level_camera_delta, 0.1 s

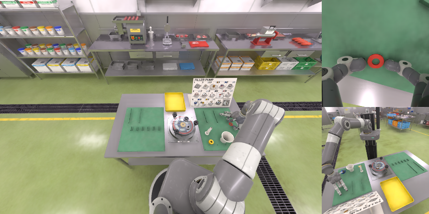R 664 907 483, -1 100 3, -36 -3 93, 35, tips 0 -30 157, 30 125 157, 0 28 160, -30 125 157. Base. Camera 911, 0 80 60, 100 0 0

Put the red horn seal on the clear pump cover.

R499503501501500500493t500502500i500500500m500495500r500500500 B500500500
